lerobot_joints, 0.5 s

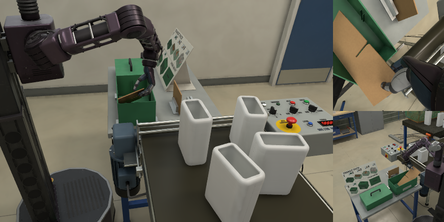R joints 115 24 -137 97 117 -79 67, 400 -149 98, -81 -9 -58, 57 -39 -73, 16, tips 13 26 104, 18 53 105, 4 55 106, -11 51 102, -23 52 92. Torso joints 661. Base. Camera 87 -1070 621, 37 75 -54, 90 -43 3
{"j1.pos": 114.7, "j2.pos": 24.2, "j3.pos": -137.2, "j4.pos": 97.3, "j5.pos": 117.3, "j6.pos": -78.8, "j7.pos": 66.8, "grip.pos": 20, "thumb_x.pos": 12.6, "thumb_y.pos": 25.5, "thumb_z.pos": 104.5, "index_x.pos": 17.5, "index_y.pos": 53.2, "index_z.pos": 105.4, "middle_x.pos": 3.6, "middle_y.pos": 54.7, "middle_z.pos": 105.5, "ring_x.pos": -10.6, "ring_y.pos": 51.1, "ring_z.pos": 102.3, "little_x.pos": -23.4, "little_y.pos": 52.2, "little_z.pos": 91.9, "t1.pos": 661.2, "forward.pos": 0.0, "left.pos": 0.0, "turn_left.pos": 0.0}

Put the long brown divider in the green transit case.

{"j1.pos": 114.6, "j2.pos": 24.2, "j3.pos": -137.2, "j4.pos": 97.2, "j5.pos": 117.4, "j6.pos": -78.8, "j7.pos": 66.6, "grip.pos": 0, "thumb_x.pos": 12.7, "thumb_y.pos": 34.1, "thumb_z.pos": 104.5, "index_x.pos": 17.5, "index_y.pos": 42.8, "index_z.pos": 105.7, "middle_x.pos": 3.6, "middle_y.pos": 43.7, "middle_z.pos": 105.6, "ring_x.pos": -10.6, "ring_y.pos": 42.1, "ring_z.pos": 102.4, "little_x.pos": -23.4, "little_y.pos": 44.5, "little_z.pos": 91.9, "t1.pos": 661.2, "forward.pos": -0.1, "left.pos": 0.1, "turn_left.pos": 0.0}
